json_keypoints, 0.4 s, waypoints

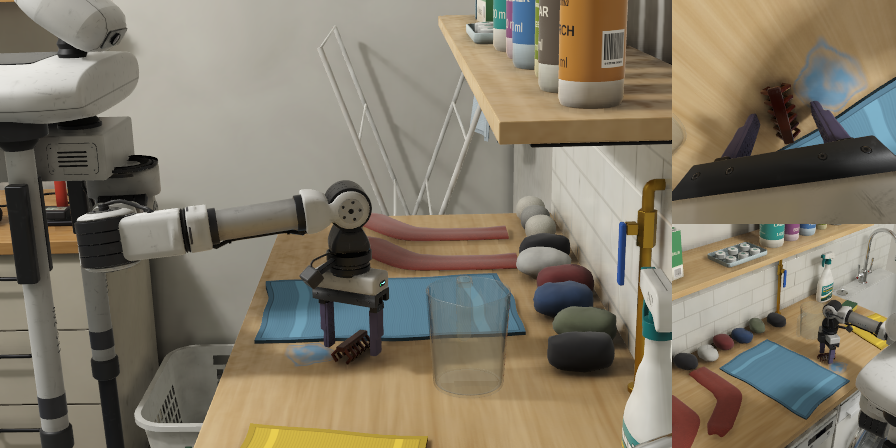R 668 -310 22, 0 1 -100, -89 45 1, 72. Camera 747 -1779 628, -6 96 -27, 100 6 -4
{"arm": {"points": [667.6, -311.0, 141.8, 708.7, -330.3, 21.6, 626.5, -289.1, 22.0]}}

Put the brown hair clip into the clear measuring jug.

{"arm": {"points": [667.1, -311.3, 140.8, 688.8, -320.9, 20.8, 646.3, -299.7, 20.8]}}
